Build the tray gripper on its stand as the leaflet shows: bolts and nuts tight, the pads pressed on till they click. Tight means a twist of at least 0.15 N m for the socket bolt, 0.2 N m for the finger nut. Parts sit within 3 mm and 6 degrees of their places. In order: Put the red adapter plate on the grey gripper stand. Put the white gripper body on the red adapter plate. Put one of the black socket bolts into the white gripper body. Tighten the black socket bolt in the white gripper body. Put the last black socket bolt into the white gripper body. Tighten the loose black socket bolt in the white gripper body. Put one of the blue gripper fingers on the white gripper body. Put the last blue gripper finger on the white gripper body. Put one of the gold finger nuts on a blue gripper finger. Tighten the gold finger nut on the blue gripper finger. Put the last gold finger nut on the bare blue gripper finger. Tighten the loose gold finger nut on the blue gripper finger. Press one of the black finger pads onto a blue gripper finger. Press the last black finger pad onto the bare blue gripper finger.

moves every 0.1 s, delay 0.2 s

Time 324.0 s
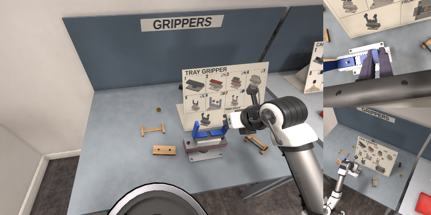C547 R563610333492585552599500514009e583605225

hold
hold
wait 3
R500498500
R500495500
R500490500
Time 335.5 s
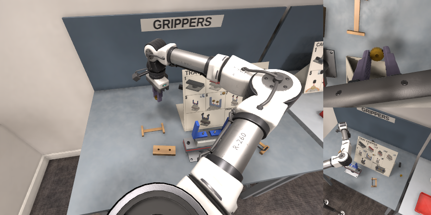C547 R497612370500600500444500583025e562552309

R514479470499494500500
R516482468499493500500
R518484469500493500500
R519485470500493500500
R520484470499493500500
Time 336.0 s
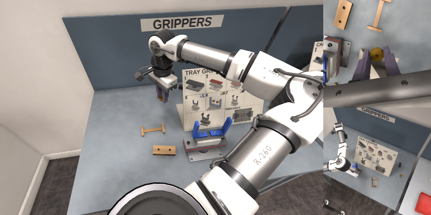C547 R505602354500600501434500575025e571546295

R520484470499493500500
R520484470499493500500
R520486470499494500500
R524489474499494500500
R528492479500494500500
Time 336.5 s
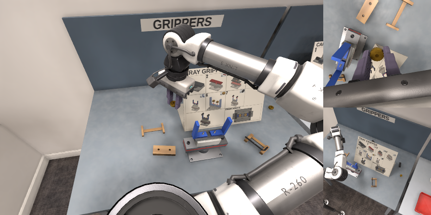C547 R515594339500600500426500567025e580545277

R533495484500495500500
R537498488499496500500
R539499491499497500500
R537500493500497500500e507509472
R531503493500497499500e503499474
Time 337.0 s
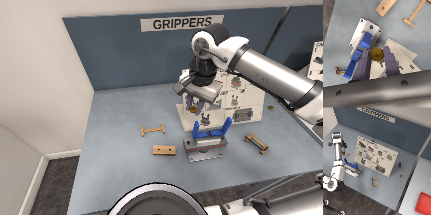C547 R533592331500600500421500561025e586551260

R523506494500497499500e500492477
R514510497e500495484
R507513499
R503516500
R500517500
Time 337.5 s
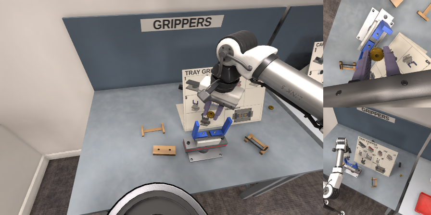C547 R544597328500600500418500558025e587551251

R499518500
R498518500
R498517500
R498515500
R498511500
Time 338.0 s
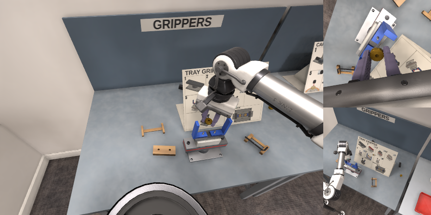C547 R543606328500600500418500558025e588556251

R499507500
hold
R500501500
hold
hold
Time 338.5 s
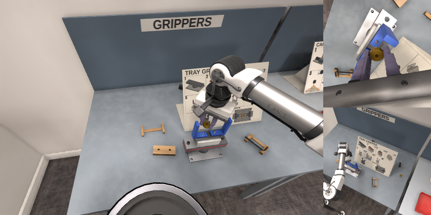C547 R543609328500600500418500558025e588557251

R500502500
R500504500
R500507499
R500509499
R500511500500500501500
R499512500
R500511499
